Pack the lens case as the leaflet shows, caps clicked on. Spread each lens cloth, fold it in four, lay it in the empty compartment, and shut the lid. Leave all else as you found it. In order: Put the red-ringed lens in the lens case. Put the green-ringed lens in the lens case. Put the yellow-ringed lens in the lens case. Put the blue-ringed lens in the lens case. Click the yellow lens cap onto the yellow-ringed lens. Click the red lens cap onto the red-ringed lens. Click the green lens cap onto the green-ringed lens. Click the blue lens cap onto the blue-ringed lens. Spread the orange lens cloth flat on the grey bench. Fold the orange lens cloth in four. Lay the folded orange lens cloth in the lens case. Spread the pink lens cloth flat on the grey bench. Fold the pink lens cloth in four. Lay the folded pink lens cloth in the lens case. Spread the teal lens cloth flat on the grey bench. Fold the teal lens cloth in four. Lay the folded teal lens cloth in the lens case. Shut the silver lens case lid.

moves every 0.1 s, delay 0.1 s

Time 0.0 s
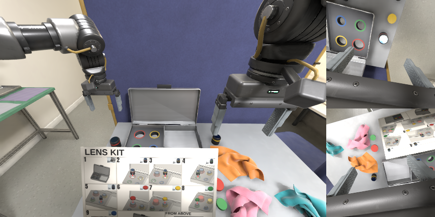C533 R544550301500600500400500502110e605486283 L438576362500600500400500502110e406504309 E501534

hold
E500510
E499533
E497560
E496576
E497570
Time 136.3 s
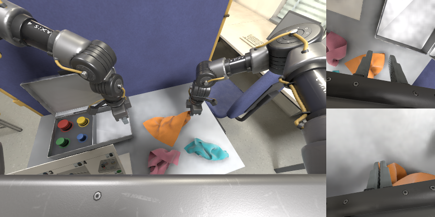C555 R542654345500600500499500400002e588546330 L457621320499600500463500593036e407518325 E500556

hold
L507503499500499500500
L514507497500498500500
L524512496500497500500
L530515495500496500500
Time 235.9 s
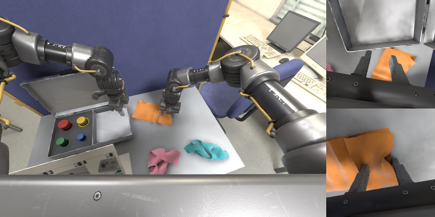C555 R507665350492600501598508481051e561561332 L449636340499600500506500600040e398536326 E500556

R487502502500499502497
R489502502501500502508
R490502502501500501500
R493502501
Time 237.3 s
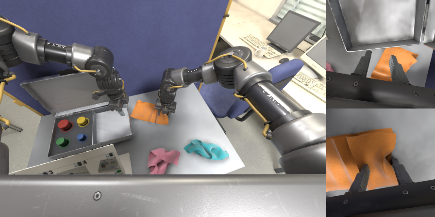C555 R502665350492600501598509482050e556562332 L449636340499600500506500600040e398536326 E500556

R500482499500500500497
R495484497
R489488496499501498500
R483493494499501497500
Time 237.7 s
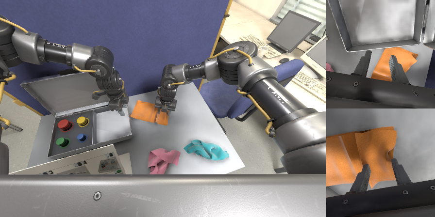C555 R501659350491600502598509482047e557558332 L449636340499600500506500600040e398536326 E500556

R479497492499500497500
R477499492500500496500
R477500492500501496503
R478501491500501496500
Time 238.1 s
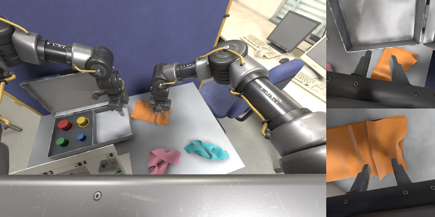C555 R492657347496600501598504481047e544557330 L449636339499600500506500600040e398536326 E500556

R478502491499501497500
R480504493499500498494
R483506494500500499500
R489507496
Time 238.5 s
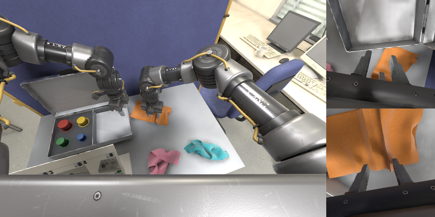C555 R485658344500600500598500480050e536559328 L449636340499600500506500600040e399536326 E500556

R493506497
R497504499
R498502499500500500500
hold
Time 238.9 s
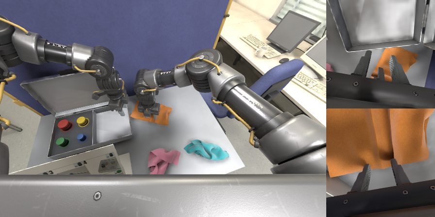C555 R482661343500600500598500480044e532561326 L449636340499600500506500600040e398536326 E500556

hold
hold
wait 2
R500504497500500500496
R500509495
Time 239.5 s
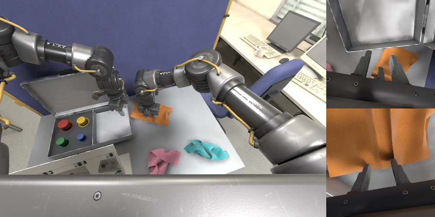C555 R482661343500600500598500480044e532561326 L449636340499600500506500600040e398536326 E500556

R500511495
R501509498
R501507499
R501505500
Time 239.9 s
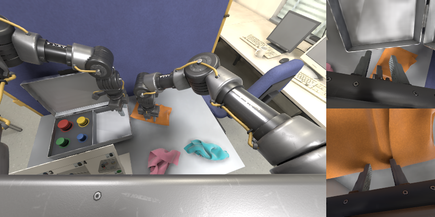C555 R482664341500600500598500480040e532564326 L449636340499600500506500600040e398536326 E500556

R501504500
hold
R501504500500500500493
hold
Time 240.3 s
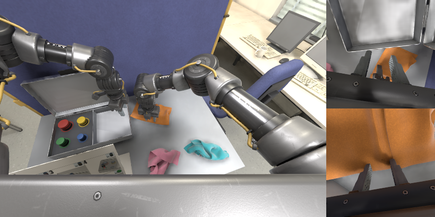C555 R482665342501600500598499480039e531564326 L449636340499600500506500600040e398536326 E500556

hold
R500500500
hold
R500500500500500500497
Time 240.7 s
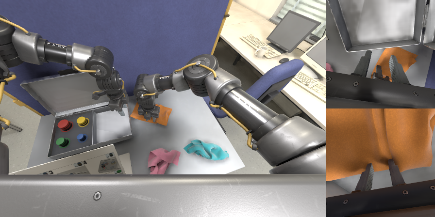C555 R482665341501600500598499480032e531564325 L449636340499600500506500600040e398536326 E500556

R500501500
R500501500500500500493
hold
R500500500500500500496
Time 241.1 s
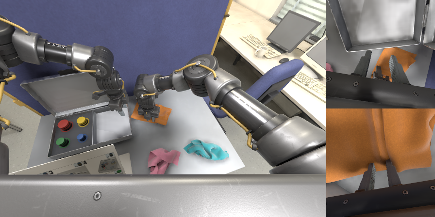C555 R482665341501600500598499480023e531565325 L449636340499600500506500600040e398536326 E500556

Re499497500
R500501500500500500493
hold
hold
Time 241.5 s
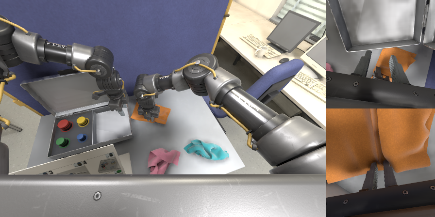C555 R481665341501600500598499480013e531564325 L449636340499600500506500600040e398536326 E500556

R501500500500500501496
hold
R500501500
hold
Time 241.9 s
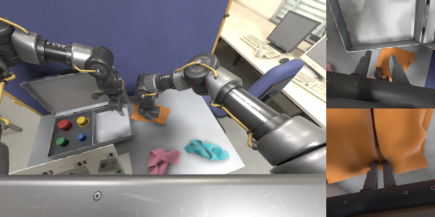C555 R482665341500600500598500480012e532564326 L449636340499600500506500600040e398536326 E500556

R500501500500500500494
R500501500500500500494
hold
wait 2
R500500500
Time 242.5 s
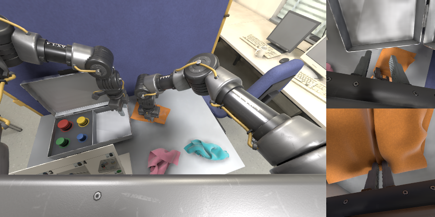C555 R482665341500600500598500480008e531564326 L449636340499600500506500600040e398536326 E500556

hold
R500500500
R500500500
hold
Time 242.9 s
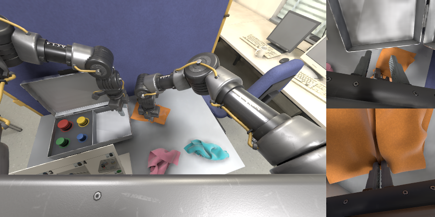C555 R482665341500600500598500480002e532563326 L449636340499600500506500600040e398536326 E500556

R500500500500500500495
hold
hold
hold
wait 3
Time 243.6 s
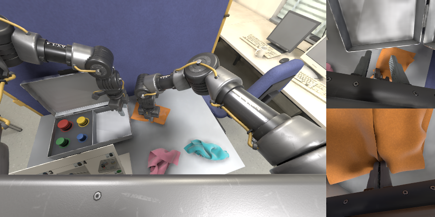C555 R482665341500600500598500480002e532563326 L449636340499600500506500600040e398536326 E500556

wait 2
R500497499
R500494498
R499490498
R499488497
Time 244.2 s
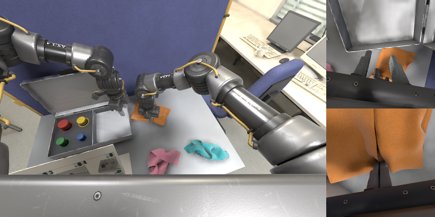C555 R482664341500600500598500480002e532563326 L449636339499600500506500600040e398536326 E500556

R500486497
R500485497
R499485497
R499486496
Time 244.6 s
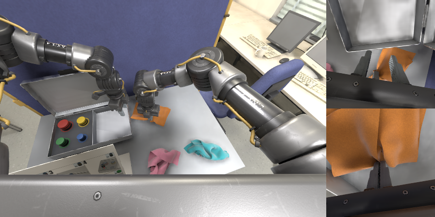C555 R481658340500600500598500480002e533558327 L449636340499600500506500600040e398536326 E500556

R500489497
R500493498
R500497499
hold
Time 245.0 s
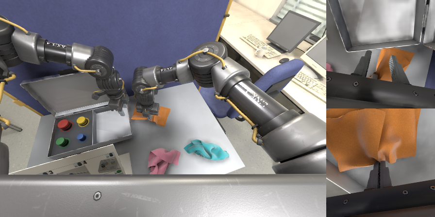C555 R481654339500600500598500480002e534556328 L449636340499600500506500600040e398536326 E500556

hold
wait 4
R500503501
R500506501
R500510502
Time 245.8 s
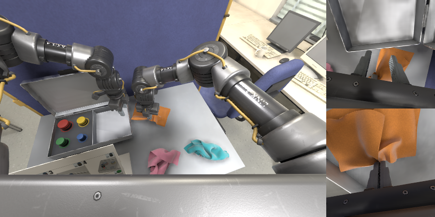C555 R481655339500600500598500480002e533557327 L449636340499600500506500600040e398536326 E500556

R501512502
R501514503
R501514504
R501515503
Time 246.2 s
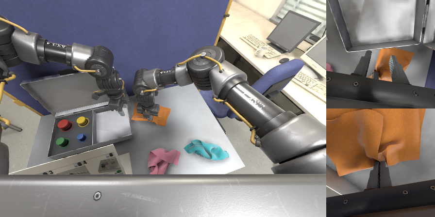C555 R481659340500600500598500480002e533559327 L449636340499600500506500600040e398536326 E500556

R501514503
R500511502
R500508501500500500515
R500504501500500500507
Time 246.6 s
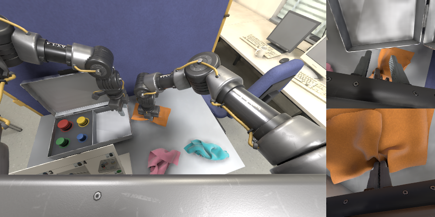C555 R482664341500600500598500480002e532563326 L449636340499600500506500600040e398536326 E500556

hold
hold
hold
hold
